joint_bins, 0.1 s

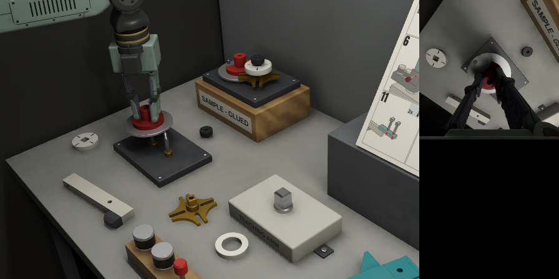R joints -64 109 91 97 72 87 -61, 731 127 98, 0 0 -100, 48 -88 0, 24. Torso joints 619. Base. Camera 12 -597 664, 66 52 -54, 57 -82 -10

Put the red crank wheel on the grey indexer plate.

128 128 129 129 129 127 127 31 128 128 128 128
